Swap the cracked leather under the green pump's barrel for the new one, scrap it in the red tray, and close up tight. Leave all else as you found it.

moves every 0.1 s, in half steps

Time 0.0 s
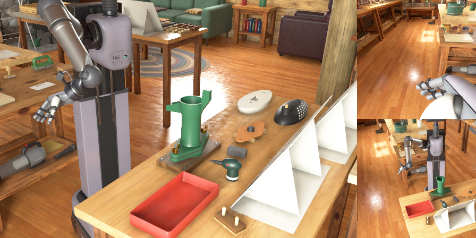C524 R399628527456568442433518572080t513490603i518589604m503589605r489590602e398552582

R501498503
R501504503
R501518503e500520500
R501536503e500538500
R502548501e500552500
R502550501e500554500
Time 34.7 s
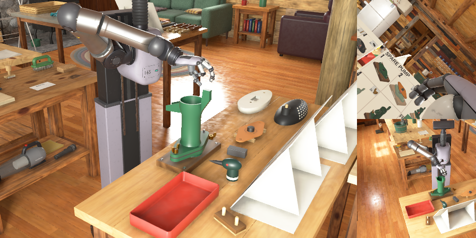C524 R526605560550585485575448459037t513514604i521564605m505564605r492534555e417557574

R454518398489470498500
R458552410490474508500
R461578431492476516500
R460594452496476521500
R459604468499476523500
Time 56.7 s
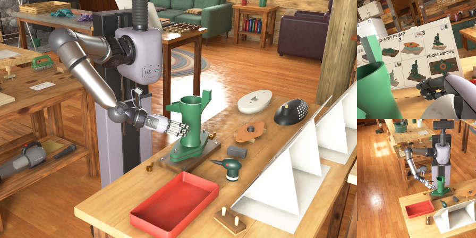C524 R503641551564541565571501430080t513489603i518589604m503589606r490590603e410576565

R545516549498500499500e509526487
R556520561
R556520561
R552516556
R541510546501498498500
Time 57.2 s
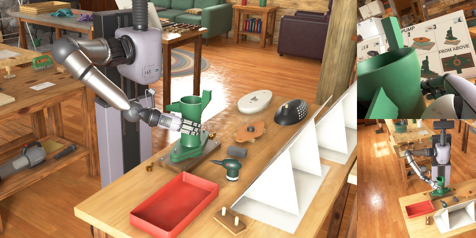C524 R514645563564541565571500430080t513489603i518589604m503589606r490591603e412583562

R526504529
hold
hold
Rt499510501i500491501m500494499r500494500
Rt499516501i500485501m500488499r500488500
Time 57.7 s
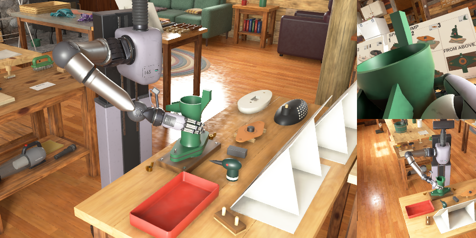C524 R517645565564540566572500431078t513494604i518584605m504586605r490587603e413585561

Rt500515501i500486501m500488500
Rt500512500i500501500m500487500r500490499
Rt500502500i500501500m500494500r500499500
Rt501518500i499488501m500496500r500499500
Rt502532496i499477499m500492500r500496500
Rt503542491i499475498m500489499r500494500
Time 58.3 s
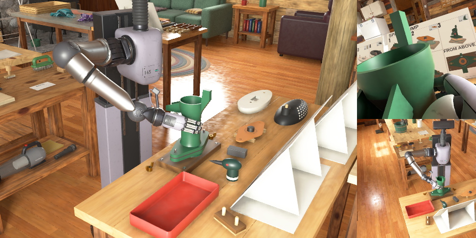C524 R517646565564540566572500431061t513504604i517577605m503578605r490579602e413585561

Rm500488499
Ri500476498m500487499r500493500
Rt502540491
hold
R500494500
R500478500
R500462500
R502446501
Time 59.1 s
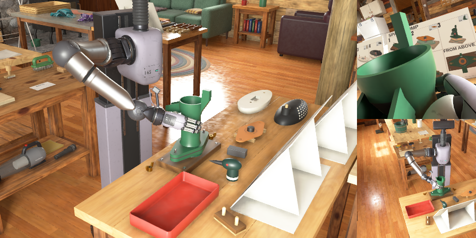C524 R517645565563540566572500430058t511506605i517576605m503576605r489578602e413584562

R501438503t506542489i500473497m501485498
R501432503
R499438504
R499456504497500501500
R499468502497500501500
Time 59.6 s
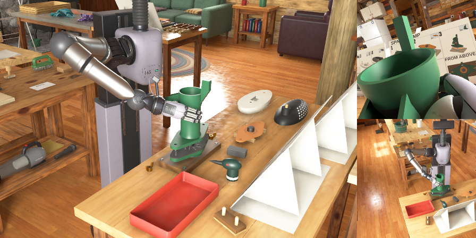C524 R517634565564540566572500430059t505505604i516576605m503577605r489579602e411578564

hold
hold
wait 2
R499490504
hold
R500488507
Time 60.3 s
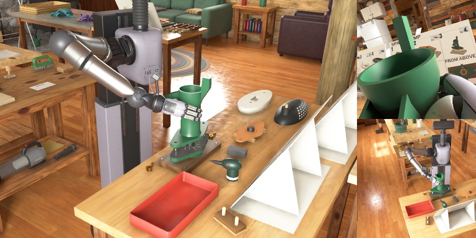C524 R517633565564540566572500430060t505504604i516576605m503577605r489579602e411577565

hold
hold
hold
R489486469499506502500
R479482434499512502500
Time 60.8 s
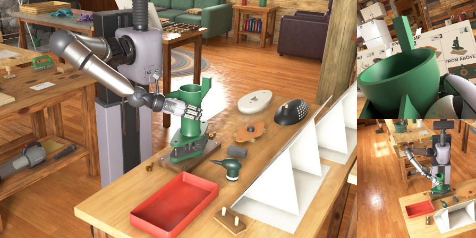C524 R517632564564540565571500430060t506504604i516576605m503577605r489579602e410576565

R469480405499516502500e507470512
R461484400499516502500e508474510
R457488402497518501500e504482508
R452488406497518501500e501488506
R446488407498518499500e499492504
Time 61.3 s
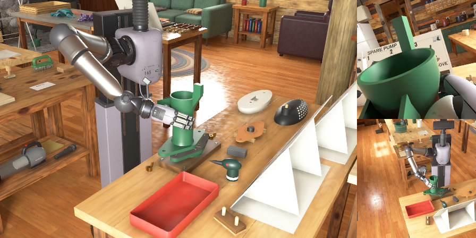C524 R509631542572540557562500422060t505504604i516576605m503577605r489579602e411572567

R441490408500516500500e501494503
R436496412499516502500e498502499
R432504417497516501500e498510496
R429516427497516501500e493516496
R425524432499516502500
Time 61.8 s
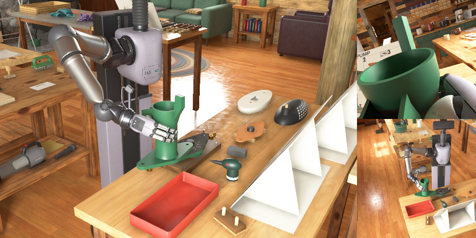C524 R496633523578540548552500415060t505504604i516576605m503577605r489579602e410573567

R421530438499514502500
R419532442499514502500
R414534446497514501500
R411532449497516501500
R403530451499516502500
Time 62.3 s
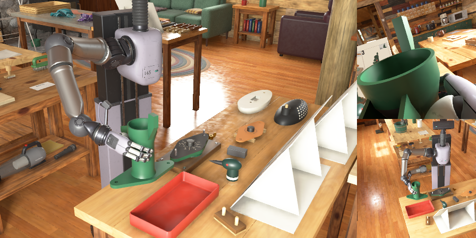C524 R478642509583540539543500410060t505504604i516576605m503577605r489579602e406581566

R401528454499518502500
R423534468499514502500
R453542484e502536489
R485542497e510532488
R502542504t508534495i501480499m501488499r501495501e517530485
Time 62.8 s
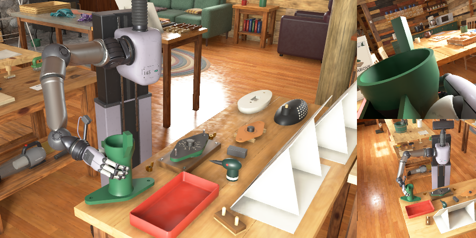C524 R464652501586540532535501406060t505504604i516576605m503577605r489579602e404589565

R506524506500500500500t502512500i500493500m500496500r500498500
Rt500499500i500501500m500501500r500501500
Rt500498500i500502500m500502500r500502500
Rt500497500i500503500m500503500r500503500
Rt501497500i500503500m500504500r500504500
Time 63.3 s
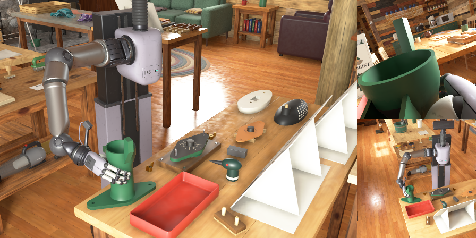C524 R465655502586539532535500406067t503500603i516580605m503580606r489582602e406591563

Rt506487499i501507500m500510500r500507500
Rt509484498i501508500
Rt512485497i502507499r501505500
Rt511492497i502506497
Rt510497498
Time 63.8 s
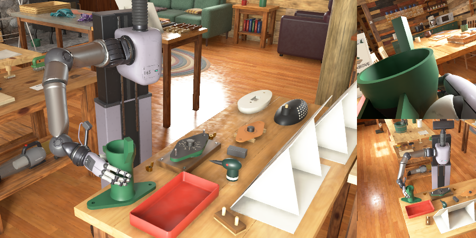C524 R464656501586539532535500406080t514483600i518590604m503589606r490590602e406591563

Rt507500500
Rt503503501i501502499m501500500
Rt500504502i501501499
Rt502505501
Rt503504501i501501499
Rt503504501i501501499
Rt501504501i501500499
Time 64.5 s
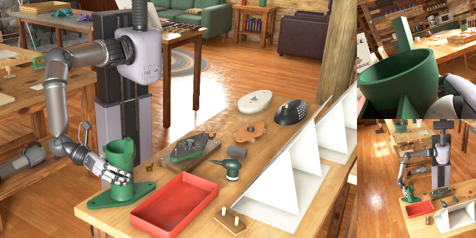C524 R464656501586540532535501406080t519489602i518590604m504589606r490590602e406591563

Rt499504501
Rt497504501
Rt498503501
Rt497499501
Rt497497501
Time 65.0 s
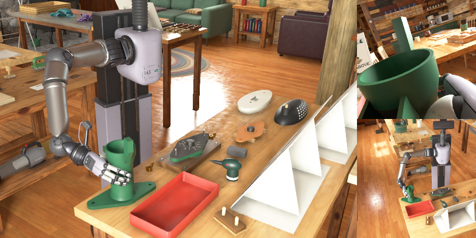C524 R465655501586540532535501406080t515492604i518590604m504589606r490590602e406591563

Rt497496500i500501500
hold
Rt501498500i499500500
Rt503498499
Rt504498499
